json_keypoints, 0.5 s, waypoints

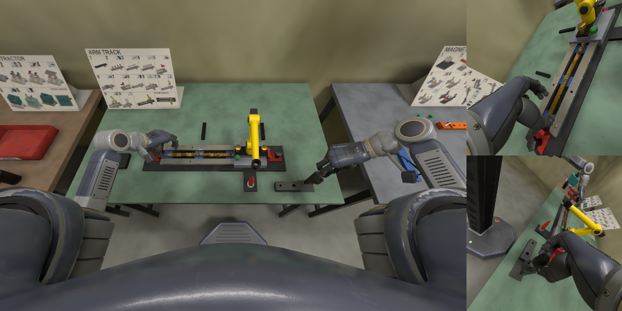R 323 -339 199, 0 0 -100, 0 100 0, 20, tips 16 30 124, 24 65 125, 5 64 125, -10 38 59, -22 42 51. L 442 270 134, 0 0 -100, -82 57 0, 43, tips 15 -18 124, 24 -76 126, 6 -76 125, -10 -40 66, -22 -39 60. Base. Head 0 62. Camera 97 -1 745, 47 0 -88, 0 -100 0
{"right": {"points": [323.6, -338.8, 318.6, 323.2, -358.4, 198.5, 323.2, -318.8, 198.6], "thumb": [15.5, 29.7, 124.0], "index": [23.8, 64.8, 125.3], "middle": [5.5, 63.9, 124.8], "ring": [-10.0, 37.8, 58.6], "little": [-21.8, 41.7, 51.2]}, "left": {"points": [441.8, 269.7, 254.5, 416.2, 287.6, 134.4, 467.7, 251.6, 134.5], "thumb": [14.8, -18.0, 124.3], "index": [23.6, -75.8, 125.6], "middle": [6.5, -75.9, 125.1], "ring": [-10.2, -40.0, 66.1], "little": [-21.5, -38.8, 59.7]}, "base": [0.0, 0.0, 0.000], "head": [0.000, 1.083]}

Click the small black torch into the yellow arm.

{"right": {"points": [324.7, -342.3, 339.9, 323.1, -352.6, 219.7, 323.2, -327.9, 220.1], "thumb": [18.2, 53.2, 115.7], "index": [21.9, 51.7, 121.2], "middle": [5.3, 53.3, 120.8], "ring": [-10.2, 37.8, 58.9], "little": [-21.2, 41.1, 51.3]}, "left": {"points": [441.8, 269.7, 254.5, 416.0, 287.7, 134.4, 467.7, 251.5, 134.5], "thumb": [14.7, -17.9, 124.3], "index": [23.6, -76.2, 125.6], "middle": [6.4, -76.3, 125.1], "ring": [-10.3, -40.1, 65.7], "little": [-21.3, -38.7, 59.8]}, "base": [0.1, -0.1, 0.000], "head": [0.001, 1.081]}
